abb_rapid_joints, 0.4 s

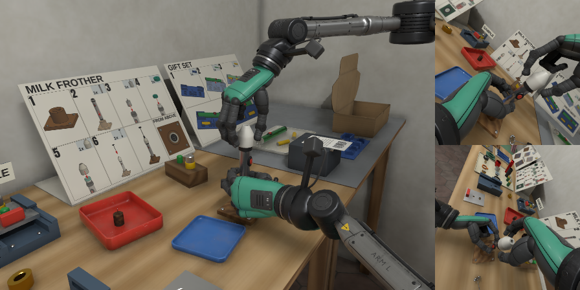R joints 97 30 -92 92 90 -52 -3, 529 29 171, 0 -1 -100, 44 90 -1, 40, tips 15 19 125, 23 74 126, 7 75 126, -10 40 66, -21 39 60. L joints 2 18 -30 111 -42 -26 139, 528 37 89, 63 -76 -17, -77 -64 0, 17, tips 15 -29 124, 24 -60 126, 7 -61 125, -10 -43 56, -22 -41 51. Torso joints 243. Base. Camera 196 570 383, 56 -75 -34, -81 -59 -2
T_ROB_R: MoveAbsJ [96.7,30.2,-91.5,91.8,90.5,-51.8,-2.6], vmax, fine, tool0;
T_ROB_R: g_MoveTo 40.3;
T_ROB_R: Set_thumb [15.2,19.3,124.9];
T_ROB_R: Set_index [23.4,74.5,125.7];
T_ROB_R: Set_middle [6.7,74.6,125.7];
T_ROB_R: Set_ring [-10.2,40.5,66.4];
T_ROB_R: Set_little [-21.0,39.0,59.8];
T_ROB_L: MoveAbsJ [2.0,17.9,-29.8,110.9,-41.9,-25.9,138.9], vmax, fine, tool0;
T_ROB_L: g_MoveTo 16.9;
T_ROB_L: Set_thumb [14.9,-28.9,124.4];
T_ROB_L: Set_index [24.2,-60.4,125.9];
T_ROB_L: Set_middle [6.8,-61.1,125.1];
T_ROB_L: Set_ring [-10.3,-43.2,55.7];
T_ROB_L: Set_little [-21.9,-41.4,50.7];
Set_torso [242.7];
Set_base [0.0,0.0,0.0];

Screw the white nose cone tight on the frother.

T_ROB_R: MoveAbsJ [90.1,18.7,-80.8,67.1,113.2,-75.2,-61.9], vmax, fine, tool0;
T_ROB_R: g_MoveTo 40.2;
T_ROB_R: Set_thumb [15.2,19.4,124.9];
T_ROB_R: Set_index [23.4,74.4,125.7];
T_ROB_R: Set_middle [6.7,75.1,125.6];
T_ROB_R: Set_little [-20.7,39.1,59.9];
T_ROB_L: MoveAbsJ [2.0,17.9,-29.8,111.0,-42.0,-25.9,138.9], vmax, fine, tool0;
T_ROB_L: g_MoveTo 1.5;
T_ROB_L: Set_thumb [17.4,-47.9,118.3];
T_ROB_L: Set_index [21.9,-48.6,121.5];
T_ROB_L: Set_middle [6.0,-54.9,122.9];
T_ROB_L: Set_ring [-10.7,-42.6,56.1];
T_ROB_L: Set_little [-21.1,-40.6,51.2];
